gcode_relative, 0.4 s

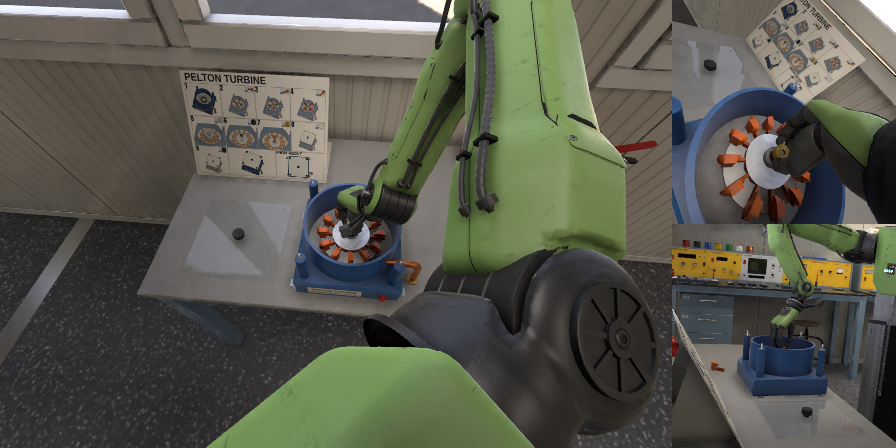R 374 -292 135, -5 -1 -100, 98 -20 -4, 21, tips 15 28 125, 24 63 126, 7 64 126, -10 40 66. Base. Head -37 57. Camera 106 -42 707, 43 -33 -84, -61 -80 0

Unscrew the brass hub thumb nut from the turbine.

G91 G1 X-0.2 Y-1.5 Z1.1 A1.9 B2.1 C11.5 S2.2
M100 (thumb) 1.5 17.4 -6.9
M100 (index) -0.7 -7.9 -3.8
M100 (middle) -1.1 -7.5 -4.7
M100 (ring) 0.0 0.1 -4.9
